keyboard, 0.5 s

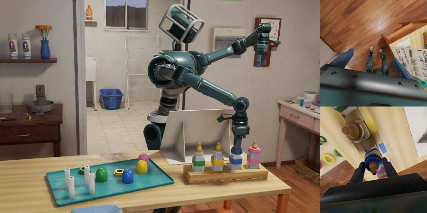R 366 553 1427, 0 100 1, 7 -1 100, 50. L 604 231 1995, 0 100 0, -48 0 -88, 110. Base. Camera 689, 1 25 97, 100 -3 0

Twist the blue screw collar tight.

R> q3 z14
